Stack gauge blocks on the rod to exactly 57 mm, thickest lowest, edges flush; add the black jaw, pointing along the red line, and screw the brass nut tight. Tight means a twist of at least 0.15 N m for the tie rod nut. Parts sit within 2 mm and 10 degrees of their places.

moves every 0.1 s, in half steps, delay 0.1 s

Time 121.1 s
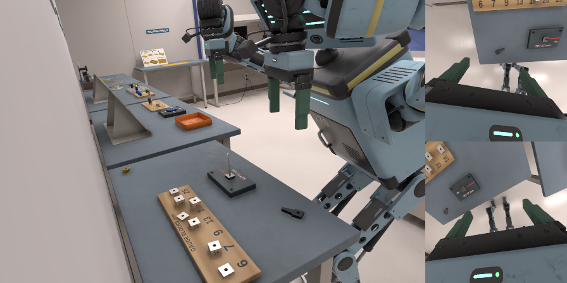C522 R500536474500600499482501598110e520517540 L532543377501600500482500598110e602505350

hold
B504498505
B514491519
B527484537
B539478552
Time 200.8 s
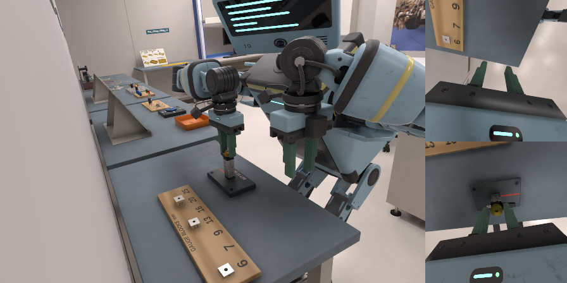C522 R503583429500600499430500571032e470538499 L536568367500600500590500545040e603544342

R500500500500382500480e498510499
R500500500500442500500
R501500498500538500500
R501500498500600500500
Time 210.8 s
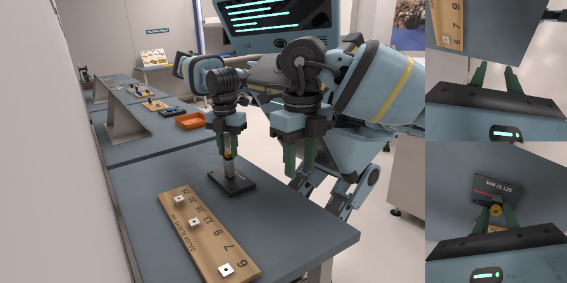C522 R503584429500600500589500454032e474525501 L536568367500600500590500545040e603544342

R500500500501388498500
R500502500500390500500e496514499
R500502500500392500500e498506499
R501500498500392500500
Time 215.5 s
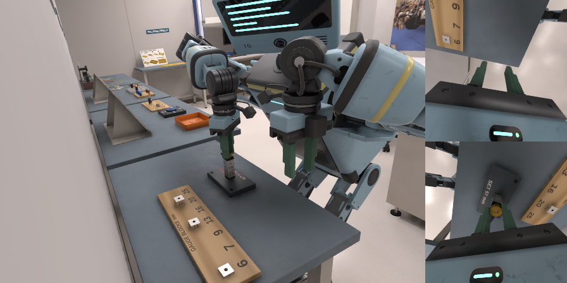C522 R503584429501600500440500420025e482509501 L536568367500600500590500545040e603544342

R500498500502582501500
R500498500500552500500
hold
hold
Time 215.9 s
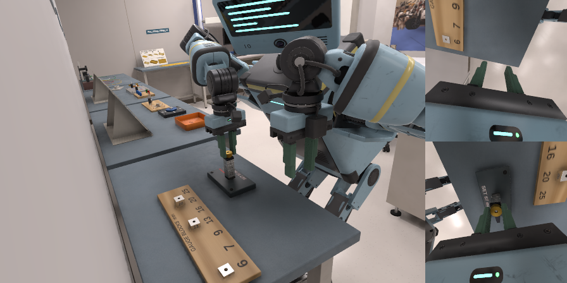C522 R503584429500600500414500449024e486506501 L536568367500600500590500545040e603544342

hold
R500498500500456500514
R500498500500412500508
R499500502501394498500
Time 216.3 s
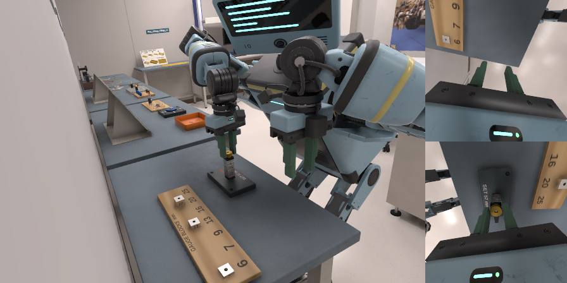C522 R503583429500600500434500425036e483508501 L536568367500600500590500545040e603544342

R500502500501392498500
R500500500500394500500
R500500500500394500500
R502500501500392500500e484526499
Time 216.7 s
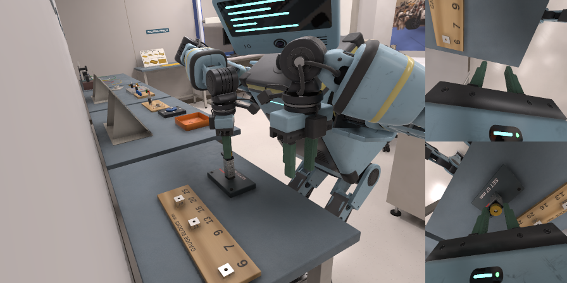C522 R503583430500600500508500400032e478516501 L536568367500600500590500545040e603544342

R500500500500392500500
R500500500501394498500
R500502500501392498500
R501500498500392500500
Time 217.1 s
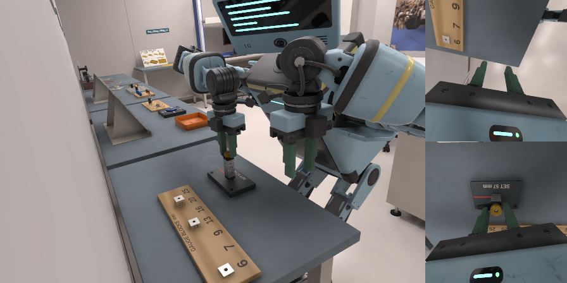C522 R503584430500600501571500429032e476520501 L536568367500600500590500545040e603543342

R500500500500394500500e491522499
R500500500501394498500
R500500500501394498500
R500500500500392500500e493518500
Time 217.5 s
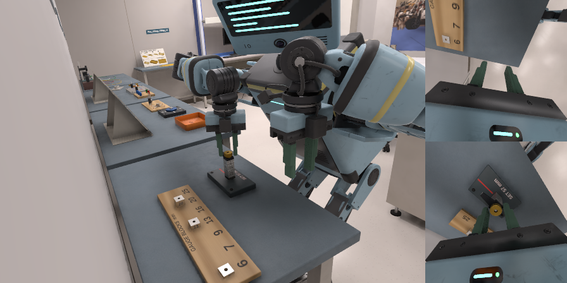C522 R503583430500600501599500512032e473528500 L536568367500600500590500545040e603544342

R500502500500392500500
R501500498501394498500
R501500498501410498480
R500500500500484500500
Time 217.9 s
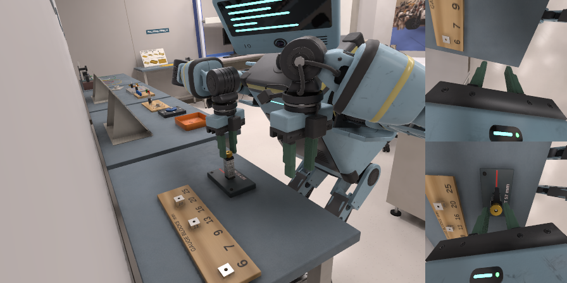C522 R503583429500600500564500577031e472532500 L536568367500600500590500545040e603544342

R499500502500564500500
R500500500499606502500e507474504
R500500500499614502500
R500500500500612500500
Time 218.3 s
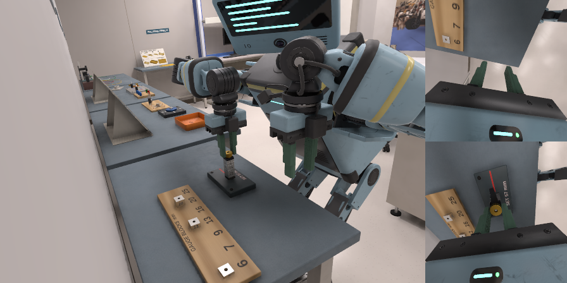C522 R503584429499600500594501535025e472530500 L536568367500600500590500545040e603544342

R500500500500614500500e509474504
R502500501499614502500
R502500501499612502500
R502500501499612502500
